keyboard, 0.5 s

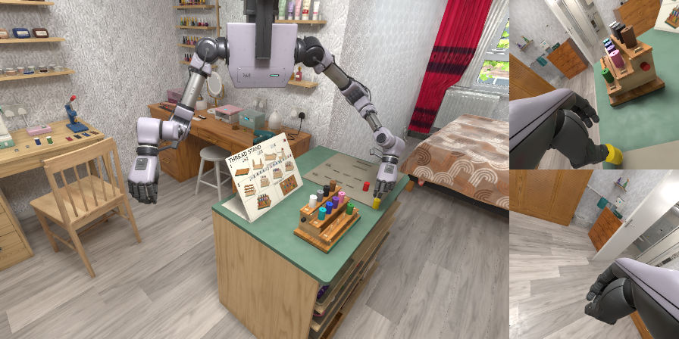R -318 503 687, 0 100 0, -1 0 -100, 3, tips 15 37 125, 21 56 125, 5 55 125, -12 57 122, -30 57 109. L 568 667 983, 0 100 0, 44 0 90, 38, tips 15 -20 124, 23 -73 125, 5 -74 125, -11 -40 66, -27 -38 60. Base. Camera 1510, 1 49 87, 100 -2 0

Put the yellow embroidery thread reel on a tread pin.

L> d14 f28 w9 e1
